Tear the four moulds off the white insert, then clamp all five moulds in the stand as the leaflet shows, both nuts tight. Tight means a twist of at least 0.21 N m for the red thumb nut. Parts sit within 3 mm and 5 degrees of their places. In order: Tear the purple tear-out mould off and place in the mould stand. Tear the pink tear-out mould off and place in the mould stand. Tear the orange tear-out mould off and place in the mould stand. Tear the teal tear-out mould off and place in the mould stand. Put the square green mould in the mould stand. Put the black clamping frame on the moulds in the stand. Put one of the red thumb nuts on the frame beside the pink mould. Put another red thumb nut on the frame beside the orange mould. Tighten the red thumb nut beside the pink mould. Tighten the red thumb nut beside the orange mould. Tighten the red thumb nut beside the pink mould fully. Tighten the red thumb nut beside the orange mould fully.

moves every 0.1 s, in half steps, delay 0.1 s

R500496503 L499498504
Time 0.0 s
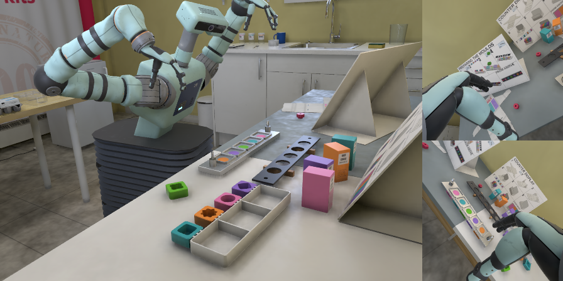C520 R469547490500600500593500463081t513490603i518589604m503589605e385541502 L543515569500600500407500538081t513510603i518411604m503410605e534495649

L499498501
L500496497501504496500
L502496493504512490500
L503498486507518485500
L506498477510524479500e519516471
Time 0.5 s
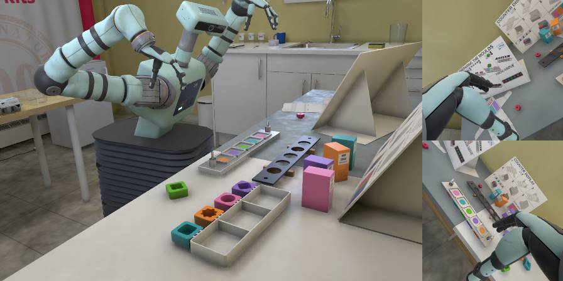C520 R469547490500600500593500463081t513490603i518589604m503589605e385541502 L544515568505600502410503544081t513510603i518411604m503410605e535495646

L508494470512530472500e523522464
L509492466515534466500e525528459
L509490461518538461500e526534452
R497496503 L511484456516540456500e531540448
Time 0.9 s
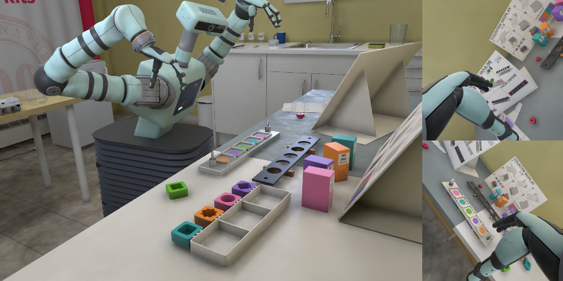C520 R470547490500600500593500463081t513490603i518589604m503589605e385541502 L547514560529595509426516565081t513510603i518411604m503410605e540501637

L512478455515542452500e532548444
L515472455515540449500e532556441
L522468459515534449500e534568437
L532462469512526449500e534580437
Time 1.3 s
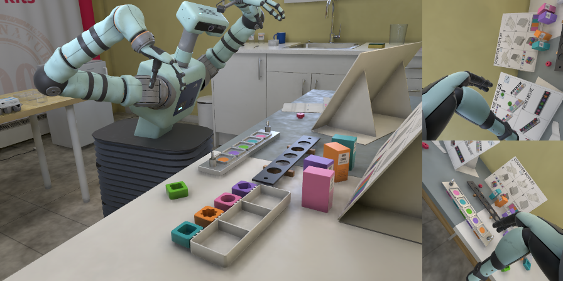C520 R469547490500600500593500463081t513490603i518589604m503590605e385541502 L551508549563577506457528586081t513510603i518411604m503410605e546512625

L544462485511518451500e531588440
L564466505511506453500e528598442
L587478530513490462500e521610444
L611498557517476472500e514616448
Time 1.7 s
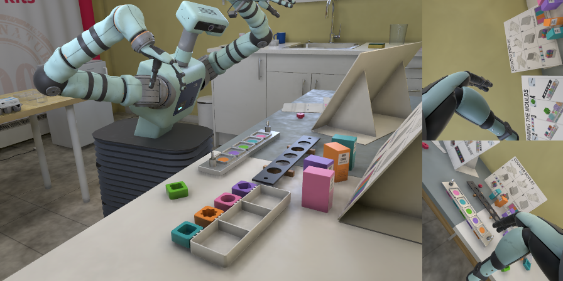C520 R469547490500600500593500463081t513490603i518589604m503590605e385541502 L564500547586551505477531592081t513510603i518411604m503410605e552533612

L630522591524464485500e508616459
L645544632530452502500e502608470
L643554671531444517500e497580480
L624552697528446529500e500546494
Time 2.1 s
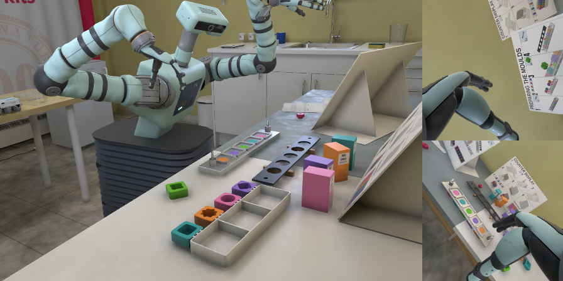C520 R469547490500600500593500463081t513490603i518589604m503590605e385541502 L595506572581544538452514587081t513510603i518411604m503410605e552555605

L598546708521452539500e507514507
L573548711515460544500e512490516
L552562697510468551500e512482519
L531576679505478557500e511476520
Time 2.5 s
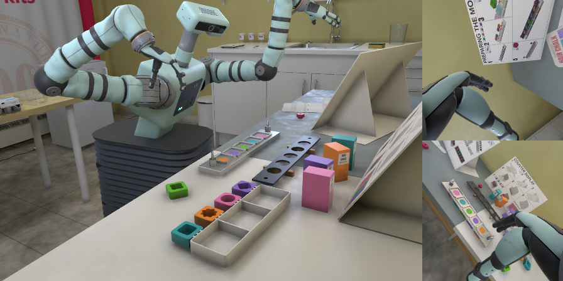C520 R469547491500600500593500463081t513490603i518589604m503590605e384541502 L614519618548558566428483567081t513510603i518411604m503410605e554554608

L510588652502492559500e510476519
L492588622495504558500e505466514
L480578589485514554500e501456513
L471566556477524548500e498446513
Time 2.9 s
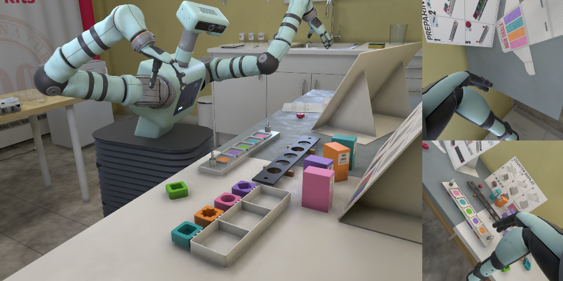C520 R469547491500600500593500463081t513490603i518589604m503590605e384541502 L615540648517574565441454567081t513510603i518411604m503410605e555546611

L464556529470532541500e490440510
L463548505467538535500e487442510
L463542488467542529500e483442508
L465538475467542524500e483448505
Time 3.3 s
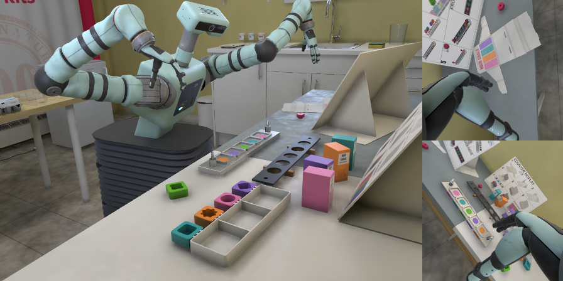C520 R469547491500600500593500463081t513490603i518589604m503590605e385541502 L607553652507590543476459588081t513510603i518411604m503410605e552533612

L465530464469542522500e479452507
L465524458470544518500e481454510
L467518460474542514500e483462508
L470512460477538511500
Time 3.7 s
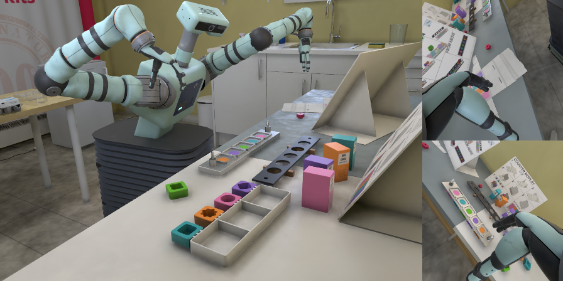C520 R469547491500600500593500463081t513490603i518589604m503590605e385541502 L599561642504598519513480597081t513510603i518411604m503410605e547523613

L472508463479534510500
L475504468482528507500
L479502476486522505500
L485500481490516504500
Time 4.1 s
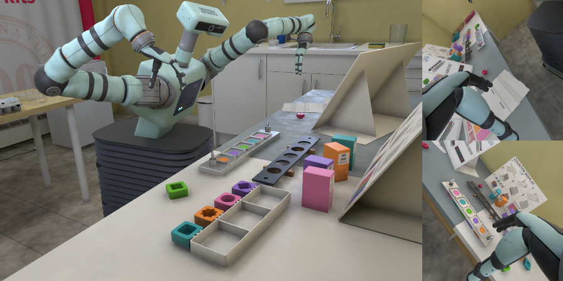C520 R469547490500600500593500463081t513490603i518589604m503590605e385541502 L593563634501600504537496593081t513510603i518411604m503410605e544518614

L489500489493512501500
hold
hold
hold
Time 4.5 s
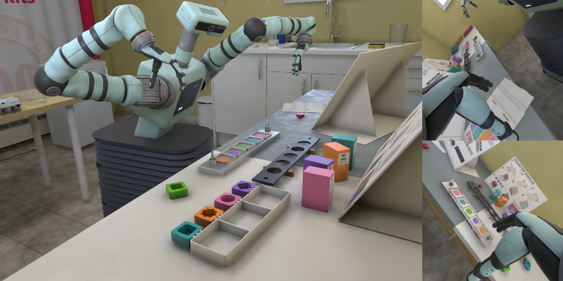C520 R469547490500600500593500463081t513490603i518589604m503590605e385541502 L592563631500600500544500590081t513510603i518411604m503410605e543517614

hold
hold
L499496504
L497494506
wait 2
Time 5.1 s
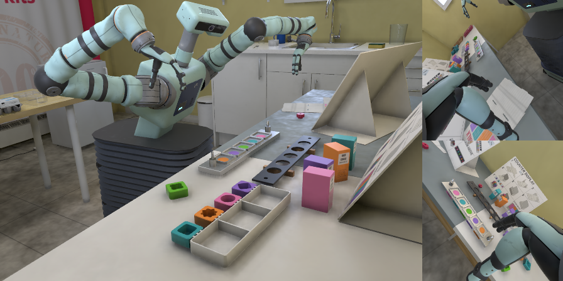C520 R469547490500600500593500463081t513490603i518589604m503590605e385541502 L591563632500600500544500590081t513510603i518411604m503410605e543517614

L499498501
hold
R500498500
R504504496503498497500
R511510489507496493500e513526473
R519516482509492492500e523540461
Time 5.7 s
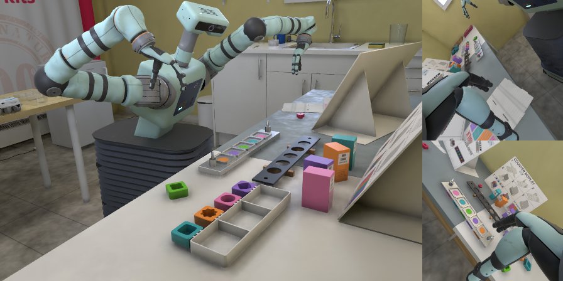C520 R470548489501600502593500464081t513490603i518589604m503590605e386544499 L591563632500600500544500590081t513510603i518411604m503410605e543517614

R527522476511490492500e532546455
R539526477513488490500e545550448
R551528478511484492500e555550444
R563528481509482494500e565544443
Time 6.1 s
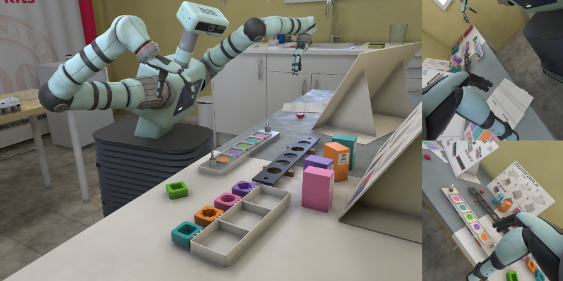C520 R478554484508599512596496472081t513490603i518589604m503590605e394555489 L591563631500600500544500590081t513510603i518411604m503410605e543517614

R571528487504482496500e576534446
R578522491499482499500e580524450
R578516494496484501500e583512456
R575510497491486503500e577502464
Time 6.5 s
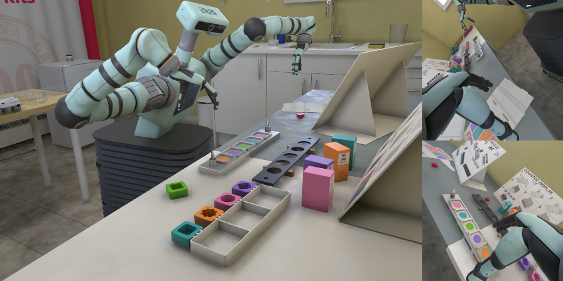C520 R495561481506598516599496486081t513490603i518589604m503590605e411561478 L591563631500600500544500590081t513510603i518411604m503410605e543517614

R567504497489488503500e571490473
R555498497486490503500e560482481
R545492495484494504500e548478487
R534492495486496503500e541482491
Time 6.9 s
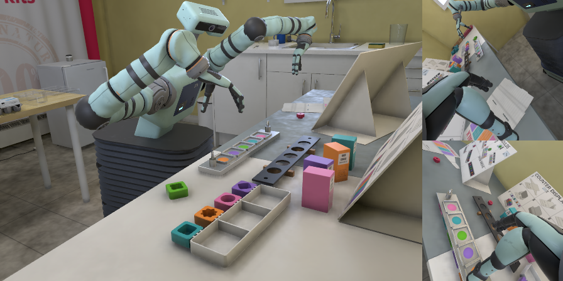C520 R509562479501600508600499495081t513490603i518589604m503590605e425557473 L592563631500600500544500590081t513510603i518411604m503410605e543517614

R524490493487498501500e528484495
R516492496492500500500
R507494499
hold
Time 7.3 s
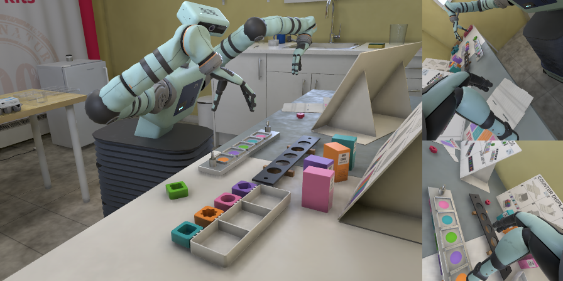C520 R514561477500600501600500496081t513490603i518589604m503590605e428554473 L592563631500600500544500590081t513510603i518411604m503410605e543517614

hold
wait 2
R497494503
R496492507
hold
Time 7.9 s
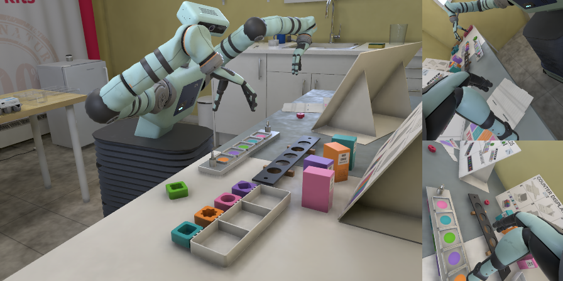C520 R514561477500600501600500496081t513490603i518589604m503590605e428555473 L591563631500600500544500590081t513510603i518411604m503410605e543517614

hold
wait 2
Li499500500m500510501
Li497500500m500537490
Li496500500m501550470
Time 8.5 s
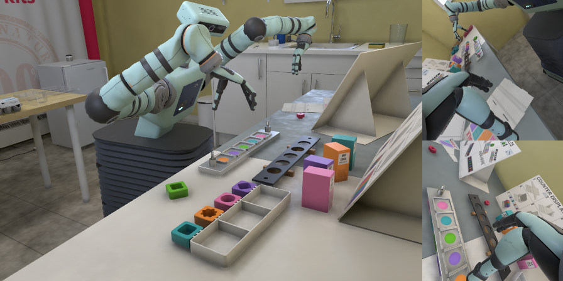C520 R514561477500600501600500496081t513490603i518589604m503590605e428554473 L591563631500600500544500590081t513510603i517411604m503423605e543517614

Li496500500m502539461
Lm502519469
Lm501505485
Lm500502494
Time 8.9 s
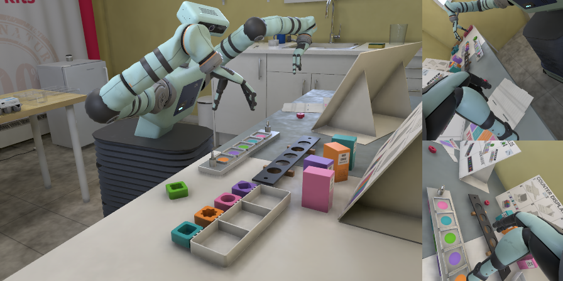C520 R514561477500600501600500496081t513490603i518589604m503590605e428554473 L591563631500600500544500590061t513511603i513412604m505463567e543517614

Lm500501496
R497490503 L497492503e501492507
R493474504499500499500e496470504 L496474504499500499500m500500498e496474513
R491454506e486444508 L494454506e491458517
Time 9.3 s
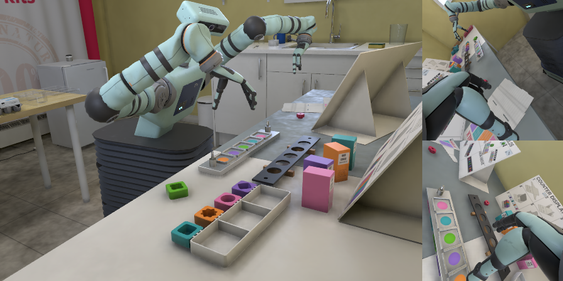C520 R514558477500600500600500496081t513490603i518589604m503590605e428552473 L591560631500600500544500590060t513511603i513412604m505463563e542513616

R491444506499500499500e483422511 L493444504e491452520
R494442506e484414512 L496444504e493452521
R500450503e486414514 L500452503e495458518
R503458500e486416514 L503462500e498466516
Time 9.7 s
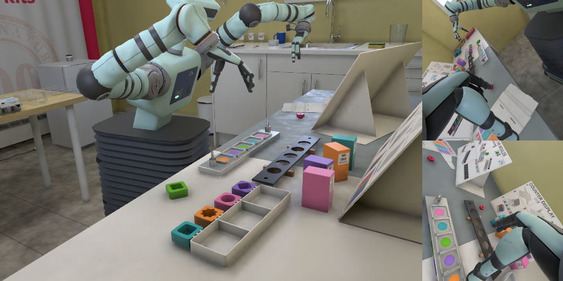C520 R513546478501600500600499496081t513490603i518589604m503590605e424534476 L590548632500600500544500590060t513511603i513412604m505463563e539501620

R503466500e486420514 L503468500e500470514
R501476501500500500500e486420514 L503478500500500500500e503478511
R501490501e491440511 L503492503e507492507
R499498501500500500500e497474506 L501502501500500500500
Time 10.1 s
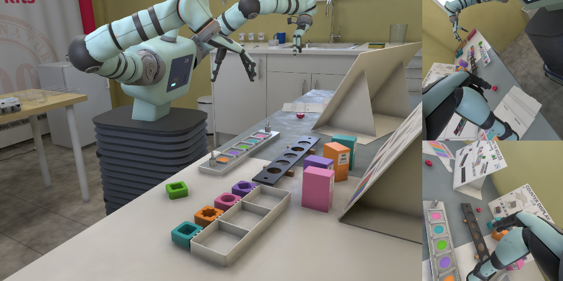C520 R514541478500600500600500496081t513490603i518589604m503590605e421519479 L591544632500600500544500590060t513511603i513412604m505463563e539496622

R499500501e504494501
Re504498501
hold
hold
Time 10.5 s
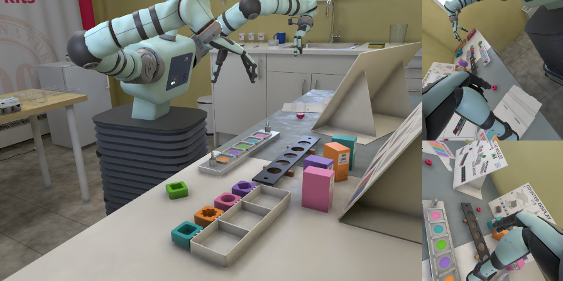C520 R514542477500600500600500496081t513490603i518589604m503590605e421519479 L592545631499600500544500590060t513511603i513412604m505463563e539496622

Re504498499
Re507506496
Re510514493
Re511522492 L500498503
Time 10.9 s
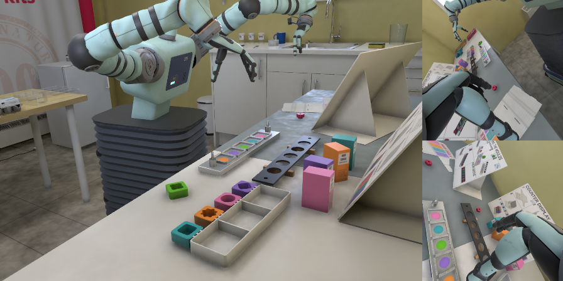C520 R514542477500600500600500496081t513490603i518589604m503590605e422522478 L591544631500600500544500590060t513511603i513412604m505463563e539496622

R507500518500496500500t500505501i500495501m500495500e520518492 Lt500495501i500506501
R521508544500488500500e534510492 Lt500489501i500511501
R536512568500480500500t500504501i500495501m500495500e551526487 Lt500488501i500512501
R551516587500476500500t500506500i500495500m500495500 Lt500487500i500508499
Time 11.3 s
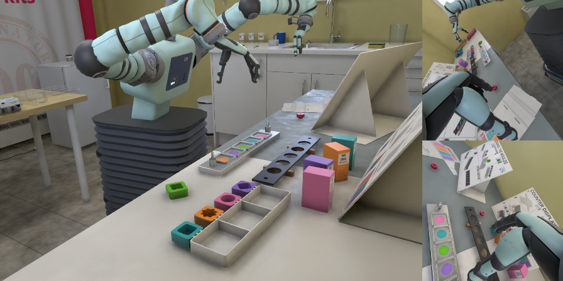C520 R519544485500600500600500504078t513494604i518584605m503585605e429526475 L592544631500600500544500590046t513502605i513423606m505463563e539496622

R561520597500474500500t500506500i500495500m500495500 Lt500495500i500501499
R563522600500474497500i500496500m500495500 Lt500491500i500506500m500500499
R561520600500472497500t500505500i500496500m500495500 Lt500497500i500502500m500501500
R559518601501466499500t500505500i500496500m500495500 Lt500494500i500506500m500500499
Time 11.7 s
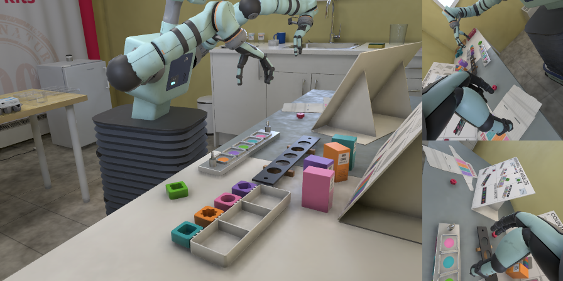C520 R534549506499600500597501524066t513500604i518579605m503579605e451536474 L592544631500600500544500590034t513492605i513429606m505463562e539496622

R559520601501464499500t500505500i500496500m500495500 Lt501484498i501516498m500500498
R559520601501466499500t500505500i500496500m500495500e607542538 Lt500498500i500503500m500499500
R561520600501468499500t500505500i500496500m500495500e604540547 Lt500503500i500497500m500500501
R561520600501470499500t500505500i500496500m500495500e597534554
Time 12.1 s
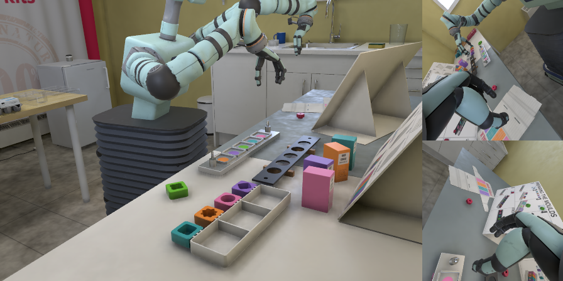C520 R548554528499600500587501549055t513506604i518573605m504573605e474544481 L592544631500600500544500590025t513487604i513434605m505463562e539496622

R561522600500470497500t500505500i500496500m500495500e592532561
R561522597500470497500t500504500i500495500m500495500e587530569
R559524596501468499500t500504500i500495500m500495500
R558524597503464497500t500504500i500495500m500495500
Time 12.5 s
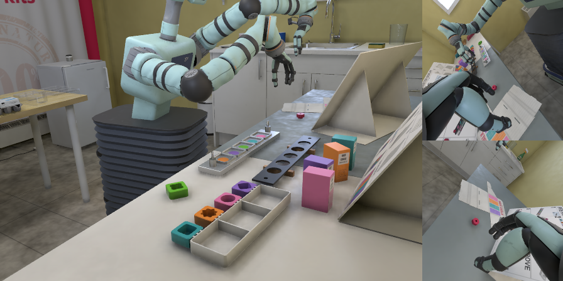C520 R562560549499600499573502568044t513511604i518568605m504567605e493548496 L592544632500600500544500590032t513491604i513430605m505463562e539496622

R558526600503466497500t500504500i500495500m500495500
R558528597501474499500t500504500i500495500m500495500
R558528594501476499500t500504500i500495500m500495500
R558526591501476499500t500504500i500494500m500495500
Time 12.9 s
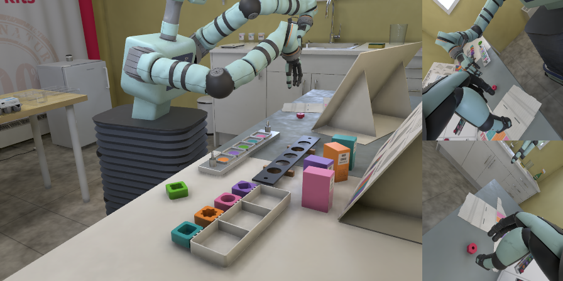C520 R576566570499600499555501583034t513515604i518562605m504561605e508550516 L592544632500600500544500590032t513491604i513430605m505463562e539496622

R550526580500480497500t500504500i500495500m500495500
R537522561501484496500t500504500i500494500m500495500
R521512539503488497500t500504500i500494500m500495500
R505504514t500504500i500494500m500495500
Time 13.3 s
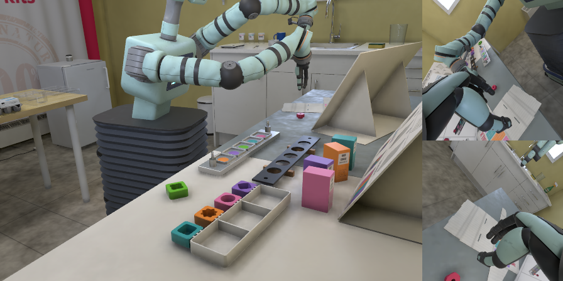C520 R585571584499600499543501590023t513520605i518556606m504556605e514547533 L592544632500600500544500590032t513491604i513430605m505463562e539496622

Rt500504500i500494500m500495500
Rt500505500i500494500m500495500
Rt500505500i500494500m500495500
Rt500505500i500494500m500495500
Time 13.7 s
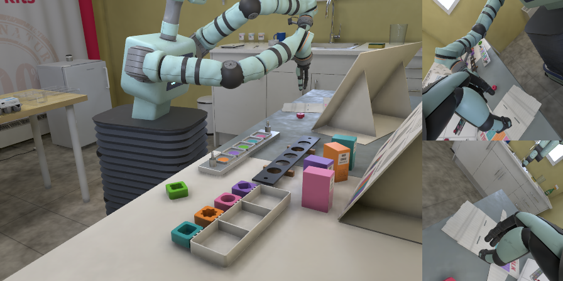C520 R585571584500600500543500590012t513525605i518549606m504550605e514548534 L592544632500600500544500590032t513491604i513430605m505463562e539496622

Rt500505500i500494500m500495500
R497498497t500505500i500495500m500495500 L494496497
R497498494t500505500i500496499m500495500
Rt500505500
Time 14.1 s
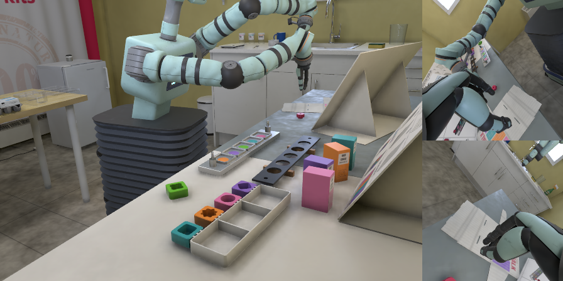C520 R586572584500600500543500590000t513530605i518543606m504544606e514548533 L591544632500600500544500590032t513491604i513430605m505463562e539496622

Rt500505500
Rt500506500
Rt500507497i500495498m500497498
Rt501517493i499488495m500494497 B500497500
